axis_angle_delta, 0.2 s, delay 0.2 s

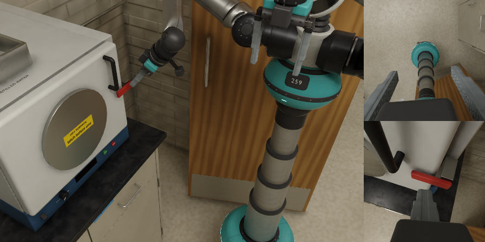R 242 -479 1260, 12 -60 -79, -97 -23 2, 0. L 339 -18 1531, 0 0 -100, 0 -100 0, 80. Camera 968 117 1917, -65 -37 -67, -49 87 0

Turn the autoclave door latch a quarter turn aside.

right position: 0.1 -0.5 -0.4; rotation: -0.43 -0.66 -0.62 3.3
left position: 0.0 0.0 0.0
